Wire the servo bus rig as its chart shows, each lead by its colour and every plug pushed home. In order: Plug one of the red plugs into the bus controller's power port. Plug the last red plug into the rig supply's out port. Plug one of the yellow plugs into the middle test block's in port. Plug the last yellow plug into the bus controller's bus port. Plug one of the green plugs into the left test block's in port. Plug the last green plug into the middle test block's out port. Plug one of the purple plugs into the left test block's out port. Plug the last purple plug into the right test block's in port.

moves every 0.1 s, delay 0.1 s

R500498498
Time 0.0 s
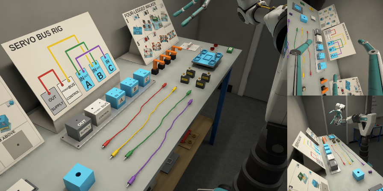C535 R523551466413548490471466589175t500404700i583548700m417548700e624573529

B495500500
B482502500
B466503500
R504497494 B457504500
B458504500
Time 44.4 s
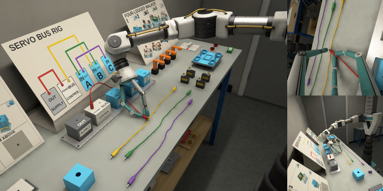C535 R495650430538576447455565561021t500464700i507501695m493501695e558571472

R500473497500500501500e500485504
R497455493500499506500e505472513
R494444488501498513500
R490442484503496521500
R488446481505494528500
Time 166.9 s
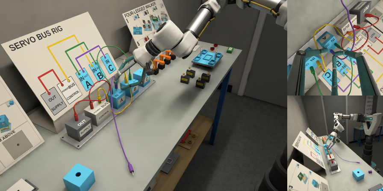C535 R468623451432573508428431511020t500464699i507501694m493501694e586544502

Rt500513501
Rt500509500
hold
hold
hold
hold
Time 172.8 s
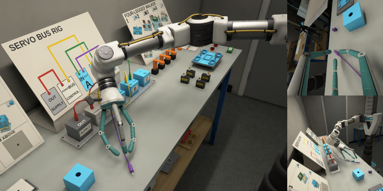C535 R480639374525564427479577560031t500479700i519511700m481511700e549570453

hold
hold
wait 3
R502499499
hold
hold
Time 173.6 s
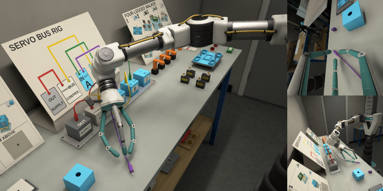C535 R480640374524564427479577560031t500479700i519511700m481511700e549570453

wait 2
R503502496
R507504493500501500500e501500503
R511508489
R513511487
R513512488500501500500
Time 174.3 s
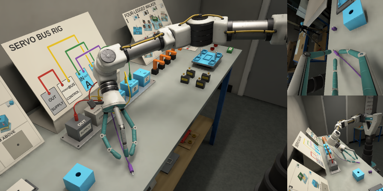C535 R481641372524564427480577561031t500479700i519511700m481511700e549570455

R510513491
R506512495
R503511497
R501510498
R500509498
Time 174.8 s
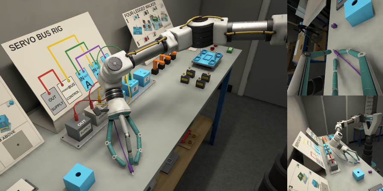C535 R485647369523564427480577561031t500479700i519511700m481511700e550573457

R500507498
R501506498
Ri500503501m501503501
Ri501505501m501505501
Ri501506501
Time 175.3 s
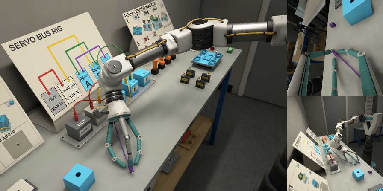C535 R485649369523564427480577561028t500479700i518507699m481507699e550574456

Ri501507502m500507502
Ri501508502m500508502
Ri501509502m500509502
Rt500486500i479492492m521492492
hold
Ri486493495m514493495
Ri489498496m512498496
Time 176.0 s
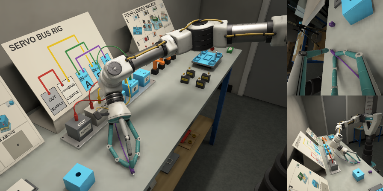C535 R485650369523564427480577561020t500466700i507501695m492501695e550575455

Ri489500497m513500496
Ri487499496m515498495
Ri487498495
Rm514497495
Rm513498495
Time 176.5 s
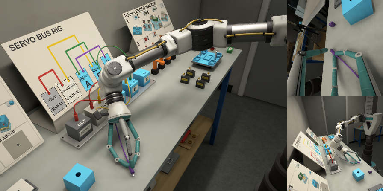C535 R485650369523564427480577561020t500465700i508502695m494501695e550575456

hold
hold
R502486501
R503472506501500502500e502481514
R506457519504500507500e509464533
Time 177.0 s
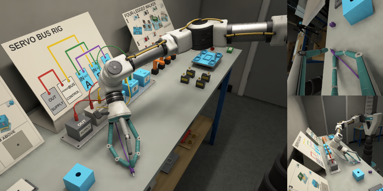C535 R485648369523564427480577561020t500465700i508502695m494501695e550575456

R510450533508499514500e518450548
R514450546512497521500e529440558
R517454554516495527500
R519461559518494528500
R520466562519494527500
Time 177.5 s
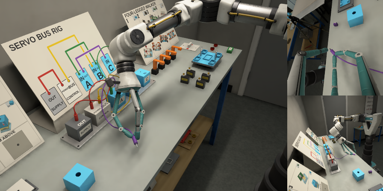C535 R488630386508578437461560570020t500465700i508502695m494501695e559554475

R520471564519493525500e549447542
R518474564519493523500e550454537
R517478565519493521500e549461532
R516480566520493519500
R516482567520493518500
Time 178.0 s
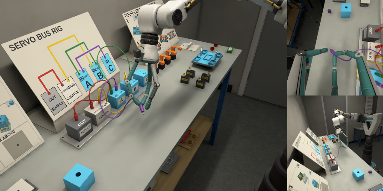C535 R493619415483590460440523576020t500465700i508502695m494501695e579533493

R516484567520494517500
R515486568521494517500e550485524
R513489569522494516500e549489522
R511492569524493516500e546495520
R510494569525493515500e543502519
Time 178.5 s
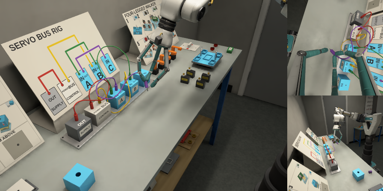C535 R498614445463592484432485572020t500465700i507502695m494501695e599525503

R508495569528493515500e539507518
R507496568530493515500e537519520
R503500566532493515500e530531520
R499506564533494514500e524545521
R492513558529495511500e513546516
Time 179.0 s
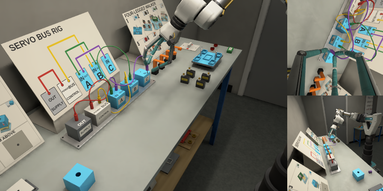C535 R499612475445582514432446551020t500465700i507501695m494501695e615529511

R488519549522497508500e506538511
R488519533514498505500e501527506
R491517519e499523503
R495510507e501515504
hold
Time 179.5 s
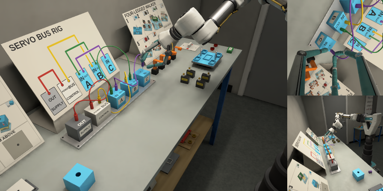C535 R495618492438572531436430533020t500465700i507501695m494501695e617543515

hold
R500499499
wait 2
R496499494
R493500491
R492501490
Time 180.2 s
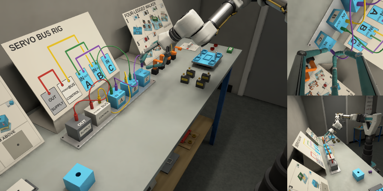C535 R494619492437571531436430532020t500465700i507501695m494501695e617545515

R495502493
R498502496
R500503499
R501503499
R501504498
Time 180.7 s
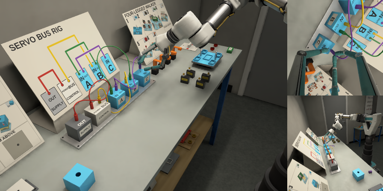C535 R492620490437571531436430532020t500465700i507501695m494501695e613545514

R501503498
R501503498
R501503499
R501503499
R500502499
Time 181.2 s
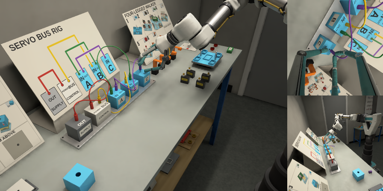C535 R492622490437571531436430532020t500465700i507501695m494502695e613546515

hold
hold
hold
Rt500514500
hold
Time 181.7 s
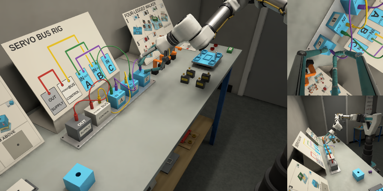C535 R492623490437571531436430532020t500465700i507501695m494502695e613547515

Rt500514500
hold
hold
Rt500501500
hold
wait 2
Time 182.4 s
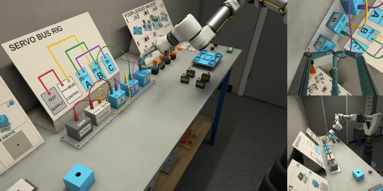C535 R492623490437571531436430532008t500482700i507501695m494502695e613547515

R501502498
R502504498
R502506498
R503508498
R503510498499500499500
R504511498e502503501
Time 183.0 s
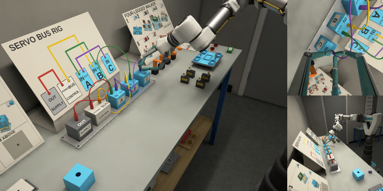C535 R492624490437571531437430532009t500482700i507503695m493504695e613548515

R504513498
R504514499
hold
R501510499i488492495m514491494
R499504500
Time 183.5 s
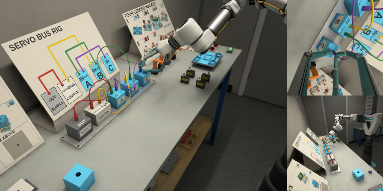C535 R493626490437571531437430533013t500482700i507507695m493508696e613549515

R498500500
R497498500
R497497500m514493495
R498497499
hold
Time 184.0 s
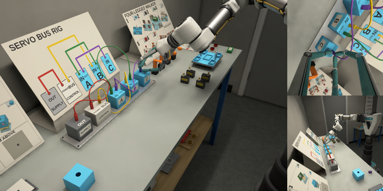C535 R493625490438572531436430533009t500482700i507503695m493503695e613548515

hold
hold
Rt500496500i513511506m486510505
R501499498500500500500i516513507m483511505
R503495497i518513507m482512505
R507489495i505503501m495503501
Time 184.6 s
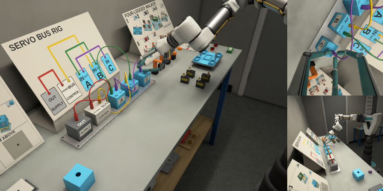C535 R492625490438572531436431533027t500479700i516510699m484510699e613548515

R513481492i497498499m502498500
R518476488i495496498m505497499e515488503
R521473481e514485502
R522471473500500499500
R520472465499501496500
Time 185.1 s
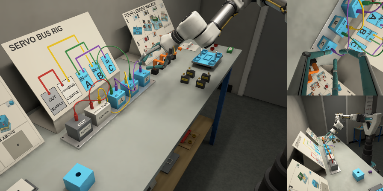C535 R497619487438572530436431533031t500478700i519511700m481511700e617544515

R518473458498502493500
R516474454497502490500
R515475453498503488500e473465482
R514479460498503489500e477467482
R511483469499502492500
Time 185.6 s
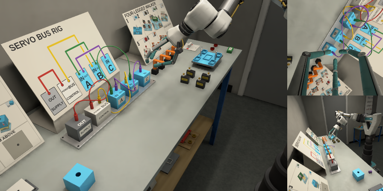C535 R505609471445578529431437536031t500478700i519511700m481511700e611534511

R507490481500501495500
R504494490500501497500
hold
hold
hold
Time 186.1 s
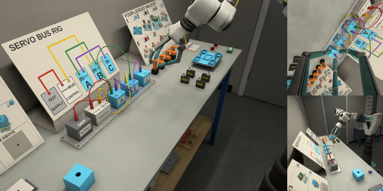C535 R508605464452582530427443538031t500478700i519511700m481511700e606527507

R500499499
hold
hold
R499499498
hold
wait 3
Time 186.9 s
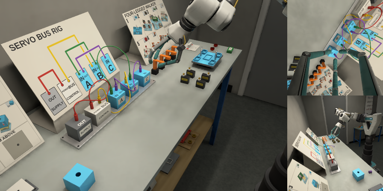C535 R508605464452582530427443539031t500478700i519511700m481511700e605527507

hold
hold
hold
hold
hold
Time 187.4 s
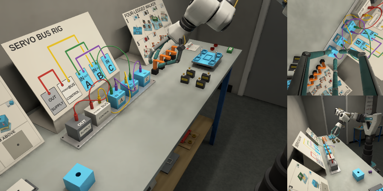C535 R508605464452582530427443539031t500478700i519511700m481511700e605527507

hold
hold
hold
hold
hold
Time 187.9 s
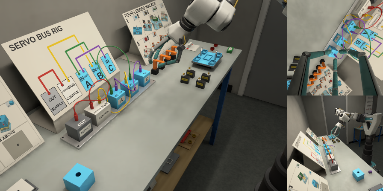C535 R508605464452582530427443539031t500478700i519511700m481511700e605527507

done
